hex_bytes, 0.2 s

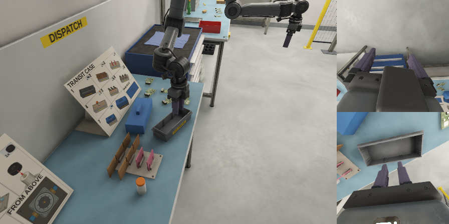R 40 585 730, 0 100 0, 61 0 79, 28. L 741 490 1275, 0 100 0, -51 0 -86, 94. Base. Camera 708, 0 64 77, 100 1 0

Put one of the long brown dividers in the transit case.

8236CA802800800965B33800800800800800800000800800800
